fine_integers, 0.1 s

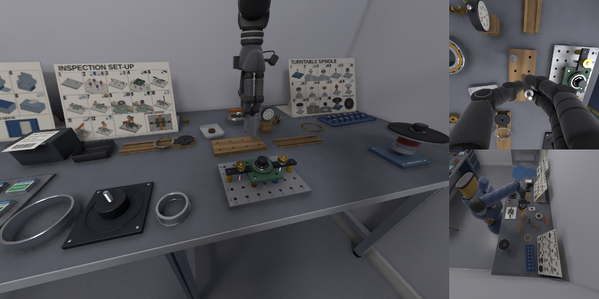R 625 -108 145, -4 -1 -100, -99 -16 4, 1, tips 0 -12 176, 15 10 177, -15 13 178. Base. Head -3 34. Camera 142 -8 316, 83 -4 -56, -5 -100 0
62451,-10834,14453,23687,-20114,-362,71,0,-1212,17625,1517,952,17730,-1517,1267,17818,0,0,0,-527,5943

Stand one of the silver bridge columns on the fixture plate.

59593,-11016,16351,23651,-20087,-397,39,0,-493,17322,1517,642,17637,-1517,489,17516,4,6,1,-529,5943
